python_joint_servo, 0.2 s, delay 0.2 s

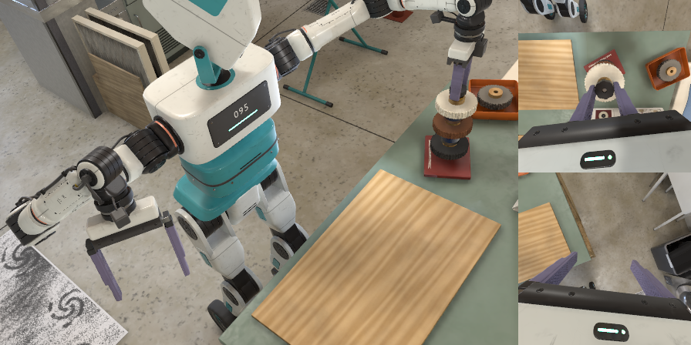R joints 145 81 -101 112 98 -115 54, 368 -443 339, 31 -14 -94, -42 -91 0, 128. L joints 126 61 -110 71 102 -107 -158, 475 476 267, 0 0 -100, -22 97 0, 43. Torso joints 380. Camera 982 -548 1166, -57 39 -72, 68 72 -15
right.servo_j([2.537, 1.408, -1.768, 1.955, 1.711, -2.015, 0.945])
right.gripper.move(0.128)
left.servo_j([2.197, 1.065, -1.919, 1.245, 1.788, -1.860, -2.756])
left.gripper.move(0.043)
torso.move(0.380)

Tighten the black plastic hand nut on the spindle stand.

left.servo_j([2.197, 1.065, -1.918, 1.242, 1.787, -1.863, -2.775])
left.gripper.move(0.070)
